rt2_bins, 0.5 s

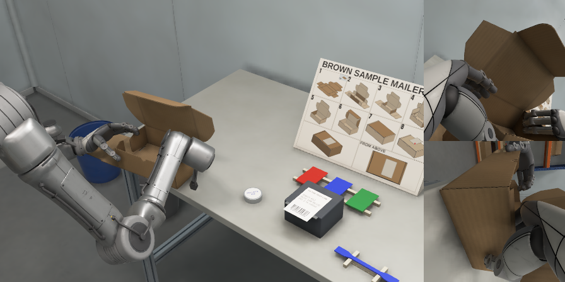R 646 -149 848, 72 19 -67, -20 98 6, 3, tips 18 45 132, 25 64 135, 7 65 135, -11 66 131. L 541 64 876, 27 -95 -14, -92 -21 -33, 94, tips 9 8 134, 25 -102 136, 7 -102 135, -6 -107 129. Base. Camera -249 -1177 1846, 56 60 -57, 69 -72 -8

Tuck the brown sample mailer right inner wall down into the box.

0 124 128 121 124 124 126 255 127 113 135 130 136 132 128 133 130 129 131 129 128 128 128 128 128 128 25 128 128 128 128 128 128 128 128 128 128 128 128 128 128 128
